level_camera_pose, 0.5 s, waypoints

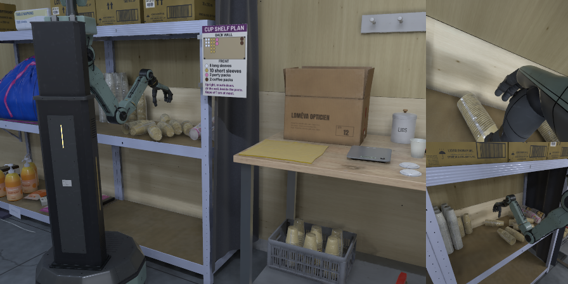R -359 321 2556, -4 95 30, 67 -19 71, 80, tips 11 7 148, 27 107 150, 5 106 150, -16 107 145. Base. Camera 1326, 0 23 97, 100 1 0
R410580889496595530567481571080t500500500i500500500m500500500r500500500 B500500500

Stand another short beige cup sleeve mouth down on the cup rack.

R425589885479595522594514530080r499500500
